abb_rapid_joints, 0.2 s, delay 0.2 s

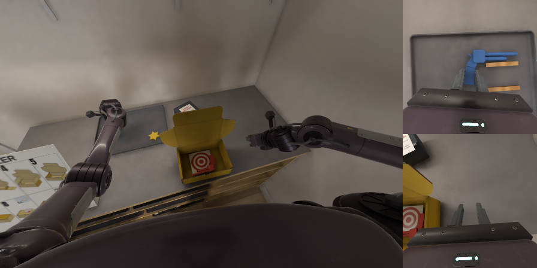R joints 41 91 -64 133 -39 -32 -69, 436 -299 916, 57 5 -82, 9 -100 -1, 30. L joints 45 14 -17 43 31 -85 -119, 642 413 820, 0 41 -91, 100 0 0, 23. Torso joints 739. Base. Head -9 54. Camera 127 -12 1440, 57 -9 -82, -15 -99 0
T_ROB_R: MoveAbsJ [41.2,91.1,-63.9,133.2,-38.7,-31.6,-68.5], vmax, fine, tool0;
T_ROB_R: g_MoveTo 29.7;
T_ROB_L: MoveAbsJ [44.6,13.9,-17.1,43.1,31.4,-85.2,-118.7], vmax, fine, tool0;
T_ROB_L: g_MoveTo 23.0;
Set_torso [739.2];
Set_base [0.0,0.0,0.0];
Set_head [-8.6,54.4];

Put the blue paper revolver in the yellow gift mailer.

T_ROB_R: MoveAbsJ [41.2,91.1,-63.9,133.2,-38.6,-31.7,-68.5], vmax, fine, tool0;
T_ROB_L: MoveAbsJ [44.1,15.6,-18.7,47.9,32.4,-89.6,-119.6], vmax, fine, tool0;
T_ROB_L: g_MoveTo 17.3;
